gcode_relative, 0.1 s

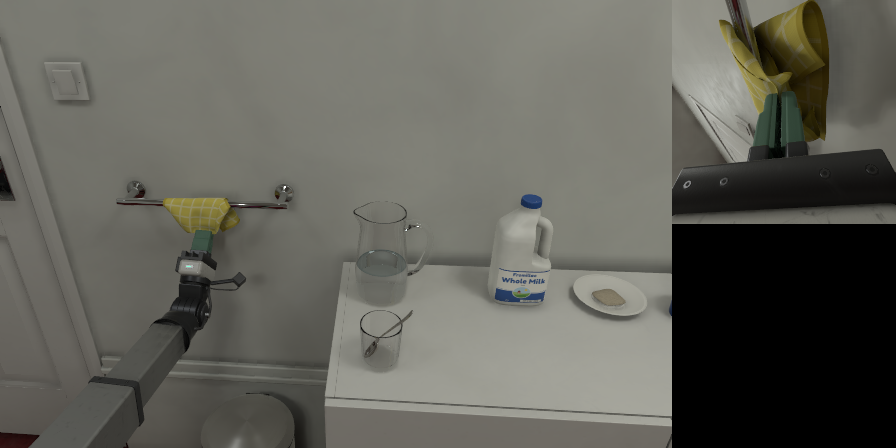R 953 -75 103, 74 -5 67, 67 -5 -74, 2. Camera -112 -496 759, 86 9 -50, 9 -100 -2

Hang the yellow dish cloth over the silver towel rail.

G91 G1 X0.0 Y0.0 Z0.0 A0.0 B0.0 C0.0 S30.1
